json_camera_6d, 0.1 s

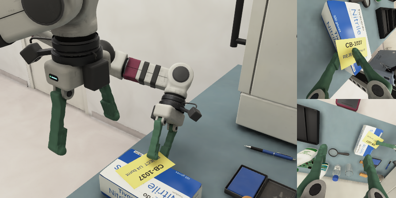R -99 46 475, 0 87 49, 60 -39 70, 100. L 24 140 745, -28 94 -20, -51 -32 -80, 33. Camera 1460, 0 -87 -49
{"right": {"position": [-0.099, 0.046, 0.475], "rotation": [-0.797, -0.296, 0.527, 0.604, -0.386, 0.697], "gripper": 0.100}, "left": {"position": [0.024, 0.140, 0.745], "rotation": [0.812, 0.126, -0.570, -0.510, -0.321, -0.798], "gripper": 0.033}}

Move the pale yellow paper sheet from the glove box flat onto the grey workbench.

{"right": {"position": [-0.099, 0.046, 0.475], "rotation": [-0.797, -0.296, 0.527, 0.604, -0.386, 0.697], "gripper": 0.100}, "left": {"position": [0.025, 0.132, 0.741], "rotation": [0.812, 0.126, -0.570, -0.510, -0.322, -0.798], "gripper": 0.006}}
